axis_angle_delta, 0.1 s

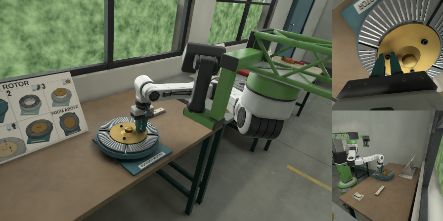R 809 26 80, 1 0 -100, 26 96 0, 19. Base. Camera 169 664 700, 54 -68 -49, -73 -67 13

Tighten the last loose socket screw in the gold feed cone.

position: 0.0 0.0 0.1; rotation: 0.00 0.00 1.00 27.0
base: 0.0 0.0 0.0
